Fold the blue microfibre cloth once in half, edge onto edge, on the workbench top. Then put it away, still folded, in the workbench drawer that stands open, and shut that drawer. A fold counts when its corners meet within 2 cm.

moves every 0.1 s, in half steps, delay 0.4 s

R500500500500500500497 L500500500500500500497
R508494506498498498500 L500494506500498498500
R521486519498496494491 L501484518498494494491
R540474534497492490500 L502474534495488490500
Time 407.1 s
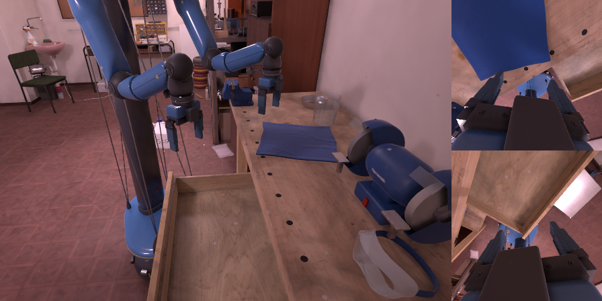C531 R470604431500600500436500423094e411571478 L544604498500600500436500423094e487564551

R560460549493488486487 L506464548493482486493
R571452560491484484500 L507454558493480482500
R575450564491484482493 L505452562493478482493
R577450562491484480500 L507452562493478480500
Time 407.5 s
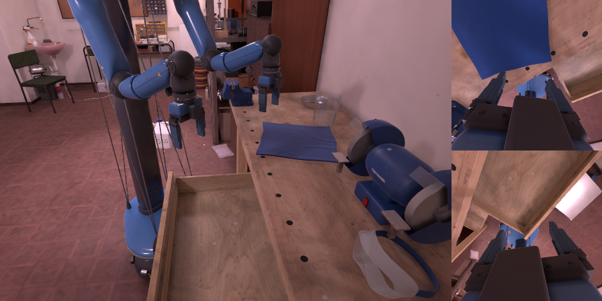C531 R474602433503600499438501422085e412571479 L544601501503600499438501421085e486565552

R577450560491484480493 L507452560495478480493
R577450560493484482500 L507452560495478482500
R577450562493484482493 L507452560493478482493
R577450562491484482500 L509452563493478480500
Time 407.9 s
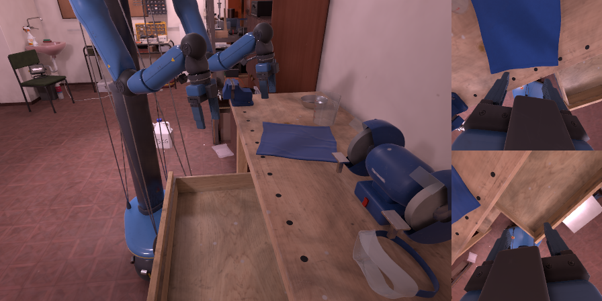C531 R490592446516598493448503415070e416570482 L546592513517598495452504412071e481570560

R577450564491482480493 L507452562493478480493
R577450564491482480500 L507452562493478482500
R575450562491484482494 L507450562493478482493
R575448562493484482500 L505448562495478482500
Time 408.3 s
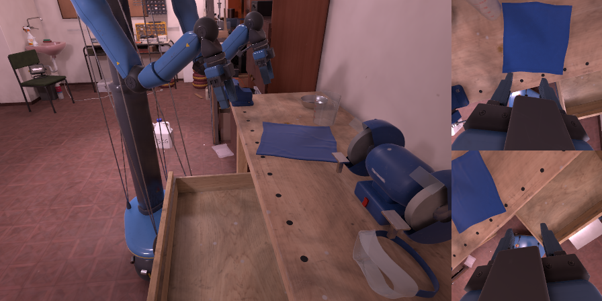C531 R507581459531595490459504409056e423568486 L547581527533594494468505405057e476573566

R573450562493484480497 L505450560495478482497
R561458551493486484500 L505460550495482484500
R544470536495490488500 L504472536497488488500
R525482519 L501482520498492494500
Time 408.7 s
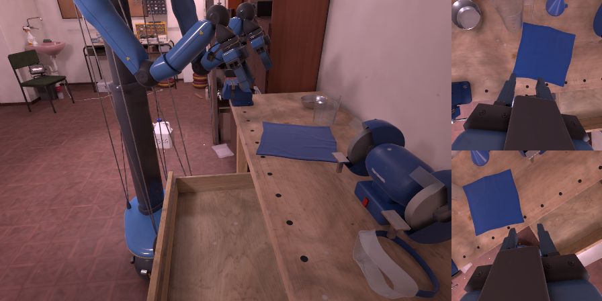C531 R524570473545588488471502404043e431564491 L549570541547588495485502401043e473575571

R508492508 L500492508
R500498500500500498500
hold
hold
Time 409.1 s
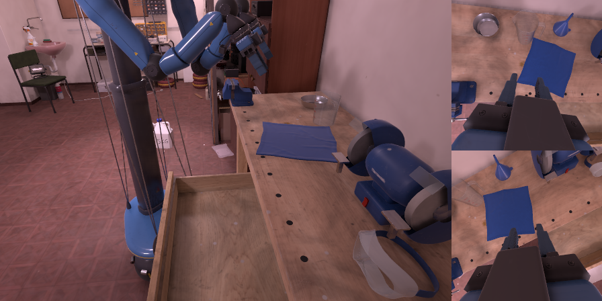C531 R536562483556582489480500402040e438560496 L550562551557582498497500400040e471576574

R500502500 L500502500
R500508500e500508500 L500508500e498510502
R500516500e502518500 L498518500e498520500
R500526500e502528500 L498526500e500530500
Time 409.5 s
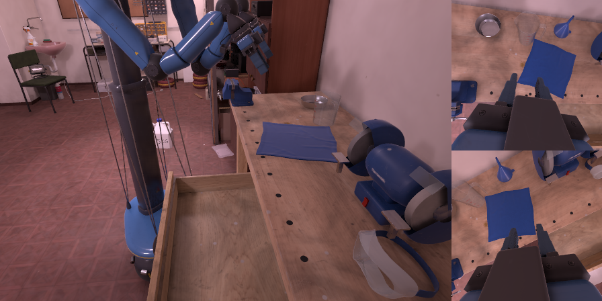C531 R536562484556582489480500402040e438559496 L550561551557582499498500400040e471576574

R500534500e502534500 L500534500e500536500
R500540500e500540500 L500540500e498540502
R500548500e496544500 L500548500e492542504
R498550500e496544500 L500550500e490542505
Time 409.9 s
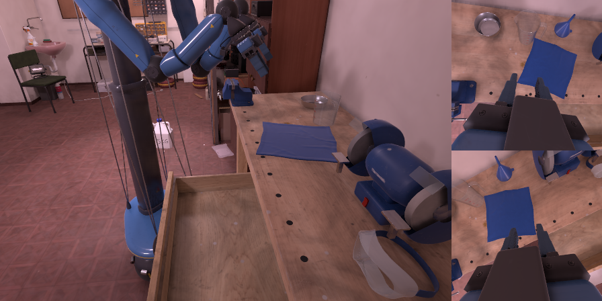C531 R536564484556582489480500402040e438561496 L550565551557582499498500400040e471578574

R498542500e498542500 L500544500e494542502
R500536500e502540500 L500536500500500498500e500540500
R500538500e502540500 L500536500e500540500
R500540500e500540500 L500540500e500540500
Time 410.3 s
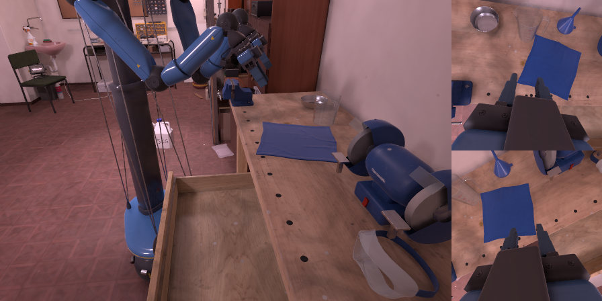C531 R536574484556582489480500402040e438570496 L550574551557582499498500400040e470586574

R500542500e500542500 L500542500e498540502
R500540500e500540500 L498540500e500540500
R498536500e502540500 L498536500e504540498
R498538500e502540500 L500538500e502540500
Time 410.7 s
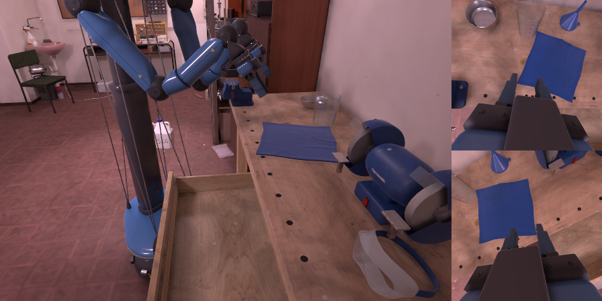C531 R536583484556582489480500402040e437579496 L550583551558582499498500400040e470595575

R500540500e500540500 L500540500e502540500
R500542500e500540500 L500542500e500540500
R500538502e500540500 L500540500e502540500
R500540502e500540500 L498540502e500540500
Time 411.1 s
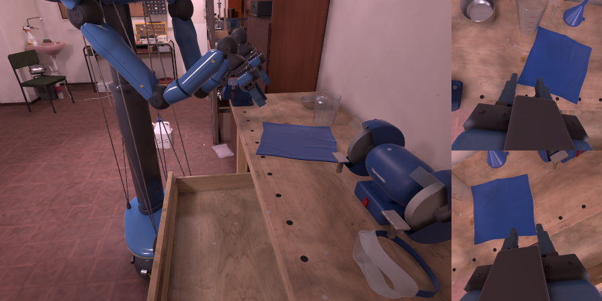C531 R536592484556582489480500402040e437588496 L550592551558582499498500400040e469604575

R500538500e502540500 L498538502e502540500
R500540500e500540500 L500540500e502540500
R500540500e500540500 L500540500e500540500
R500542500e500540500 L500540500e500540500
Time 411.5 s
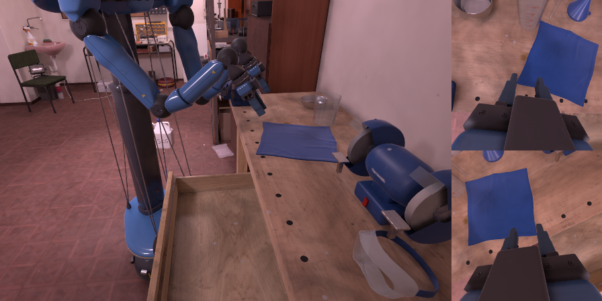C531 R536601484556582489480500402040e437597496 L550601551558582499498500400040e469613575

R498540500e500540500 L500538500e502540500
R498538500e500540500 L500538500e504540498
R500540500e500540500 L500540500e500542500
R500540500e502540500 L500540500e500540500
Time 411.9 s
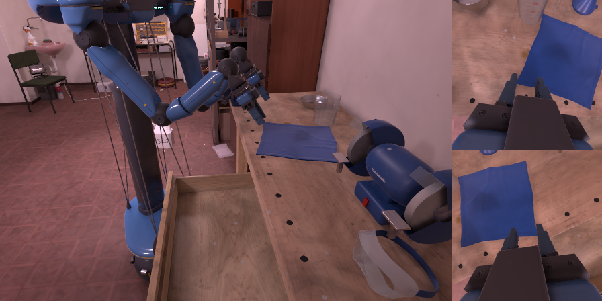C531 R536610484556582489480500402040e437606496 L550610551558582499498500400040e469622575

R500540500e500540500 L498542500e500540500
R500540500e500540500 L498540500e500542500
R500536500e502540500 L500536500e504540498
R500528500e506536500 L500528500e510538495
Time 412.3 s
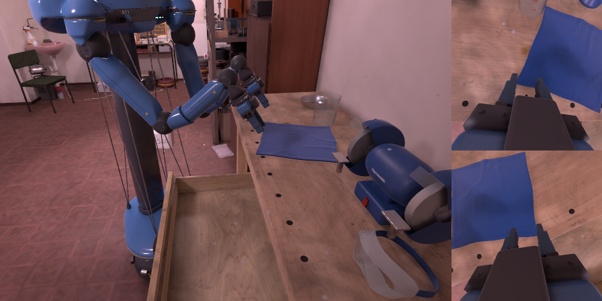C531 R536619484556582489480500402040e437615496 L550619551558582499498500400040e470631575

R500520500e506528500 L500520500e510530495
R498512500e502514500 L500512500e504516498
hold
hold
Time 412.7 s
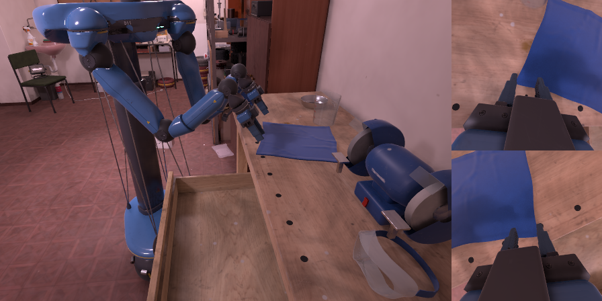C531 R536628484556582489480500402040e437624496 L550628551558582499498500400040e470640575

hold
hold
hold
R504516500 L502516500
